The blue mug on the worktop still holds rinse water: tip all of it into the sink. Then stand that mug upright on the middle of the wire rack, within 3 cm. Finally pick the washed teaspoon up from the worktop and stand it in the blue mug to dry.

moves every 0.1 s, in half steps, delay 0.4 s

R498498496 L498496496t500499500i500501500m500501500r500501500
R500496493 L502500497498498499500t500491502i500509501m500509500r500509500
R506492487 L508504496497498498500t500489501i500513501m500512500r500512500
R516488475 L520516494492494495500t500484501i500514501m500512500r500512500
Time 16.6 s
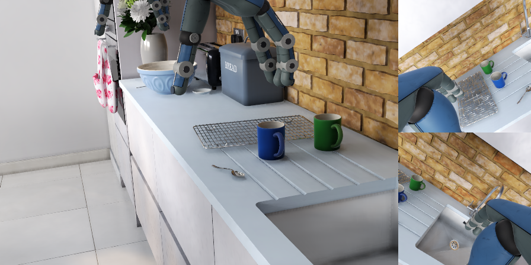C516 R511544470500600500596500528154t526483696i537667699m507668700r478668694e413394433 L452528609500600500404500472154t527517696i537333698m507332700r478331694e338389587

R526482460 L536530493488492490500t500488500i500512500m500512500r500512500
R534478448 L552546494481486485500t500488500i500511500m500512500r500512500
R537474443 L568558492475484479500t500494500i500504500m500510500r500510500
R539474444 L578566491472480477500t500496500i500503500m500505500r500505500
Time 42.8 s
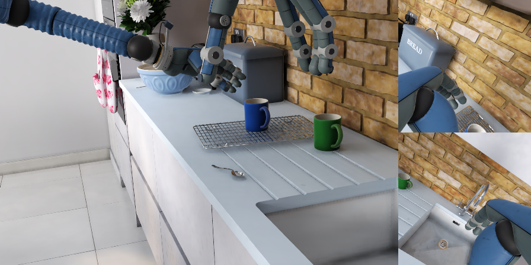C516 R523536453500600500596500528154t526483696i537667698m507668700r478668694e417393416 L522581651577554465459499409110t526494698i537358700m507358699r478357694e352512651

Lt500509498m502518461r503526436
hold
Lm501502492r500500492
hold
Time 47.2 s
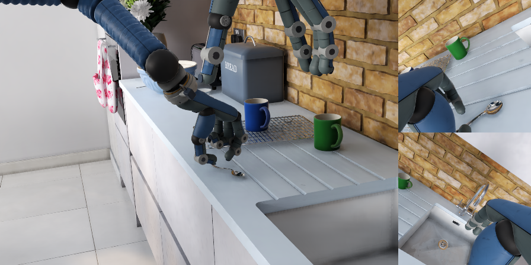C516 R523536453500600500596500528154t526483696i537667698m507668700r478668694e417392416 L508619567500600500418500443013t529452676i532397679m511430620r482435607e409500617

L494510501
L496510502500502500500
L496510502
L497510501
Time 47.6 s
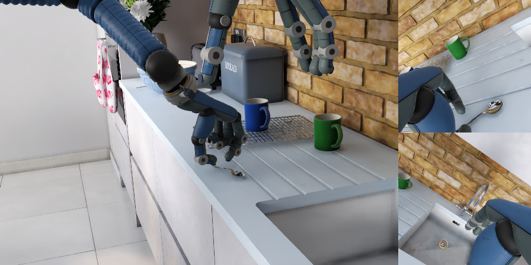C516 R523536453500600500596500528154t526483696i537667698m507668700r478668694e417392416 L508620567500600500418499443013t529452676i532397679m511430620r482435607e409500617

L497510501
L498510499
L497510501
L497510498
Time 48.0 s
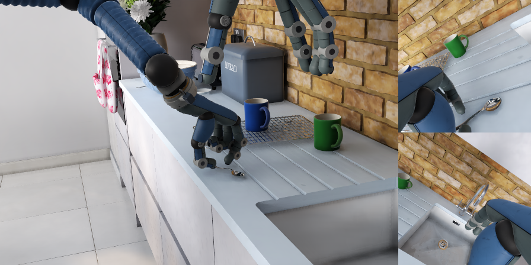C516 R523536453500600500596500528154t526483696i537667698m507668700r478668694e417392416 L507622567499600499417499444013t529452676i532397679m511430620r482435607e409501617

L497510498
L497496498i499499500
hold
hold
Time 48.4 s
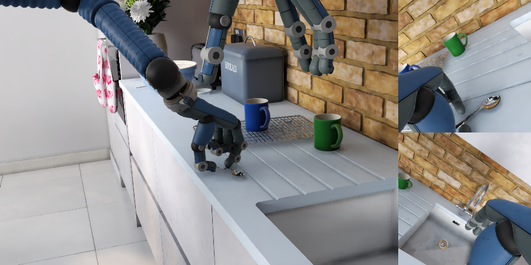C516 R523536453500600500596500528154t526483696i537667698m507668700r478668694e417392416 L507625567499600500417499444013t529452676i532398679m511430620r482435607e409502616

hold
hold
hold
Lt500495500i500504501
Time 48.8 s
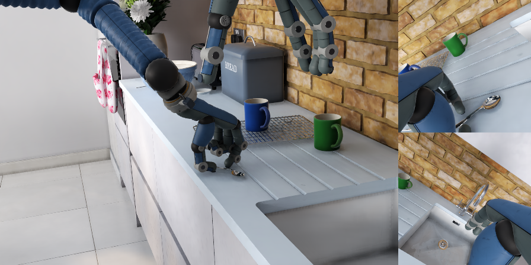C516 R523536453500600500596500528154t526483696i537667698m507668700r478668694e417392416 L507625567500600500417500444013t529452676i531397678m511430620r482435607e409502616

hold
Li500505500
L496498499t500498500i501506500
Lt500498500i501506500
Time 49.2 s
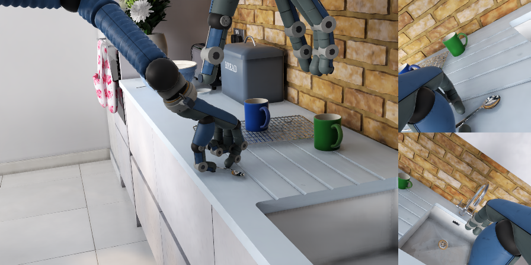C516 R523536453500600500596500528154t526483696i537667698m507668700r478668694e417392416 L507625567500600500417499444013t529452676i531397678m511430620r482435607e409502616

Li501505500
Lt500497500i501505500
Lt500497500i500505500
Lt500496500i500505500
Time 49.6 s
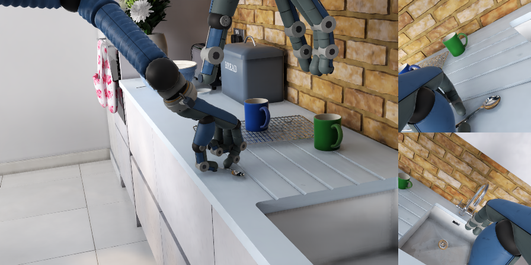C516 R523536453500600500596500528154t526483696i537667698m507668700r478668694e417392416 L507625567500600499417499444006t529448676i532402679m511430620r482435607e409502616

Lt500496500i500505500
Lt500496500i501505500
Lt500496500
Lt500495500
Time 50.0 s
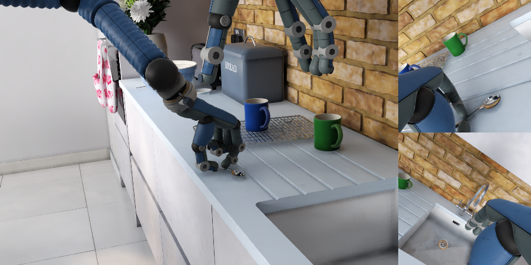C516 R523536453500600500596500528154t526483696i537667698m507668700r478668694e417392416 L507625567500600499417499444000t529445676i533409679m511430620r482435607e409502616

Lt500499499i500501499m500500499r500500499
Lt500498498i500503498m500500496r500500496
Lm500501495r500500495
Lt501496498i501504498m500501495r500500495
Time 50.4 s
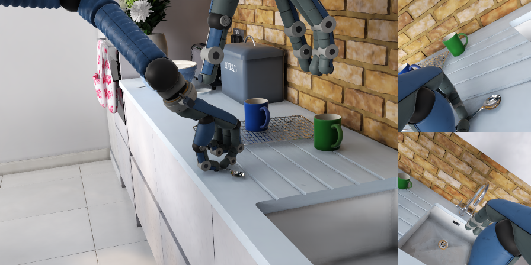C516 R523536453500600500596500528154t526483696i537667698m507668700r478668694e417392416 L507625567500600499417499444000t530441677i534414679m511430620r482435607e409502616

Li501504499m500500495r500500495
Lm500500495r500499496
Li500503499r500499497
Lm500499497r500498498
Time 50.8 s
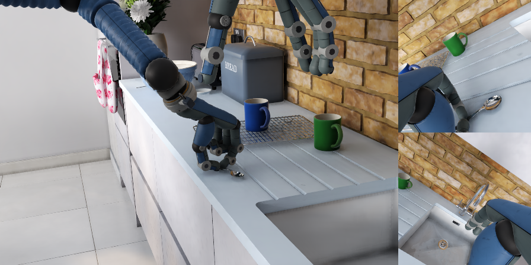C516 R523536453500600500596500528154t526483696i537667698m507668700r478668694e417392416 L507625567500600499417499444000t529440676i534415678m511430617r482435603e409502616

hold
L498494499
L498490499
L498480499
